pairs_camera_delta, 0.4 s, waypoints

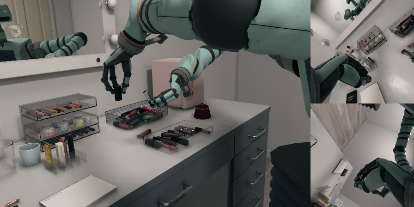R -3 -2 783, -86 51 -9, 23 22 -95, 12, tips 12 25 104, 18 49 105, 3 51 106. L -94 -37 666, 3 96 28, 89 10 -44, 9, tips 13 -27 104, 18 -47 105, 3 -52 105. Camera 365, -4 -97 -24

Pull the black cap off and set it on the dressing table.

R: position x=+58 y=+17 z=+70 rotation rx=+4.4 ry=-2.4 rz=-24.5 grip=-12 thumb thumb_x=+4 thumb_y=+33 thumb_z=-16 index index_x=-2 index_y=-25 index_z=-14 middle middle_x=+1 middle_y=-9 middle_z=-4 | L: position x=+1 y=+66 z=+23 rotation rx=-1.0 ry=+0.0 rz=+0.4 grip=-9 thumb thumb_x=+0 thumb_y=-9 thumb_z=-3 index index_x=-1 index_y=+5 index_z=-2 middle middle_x=+1 middle_y=+7 middle_z=-3
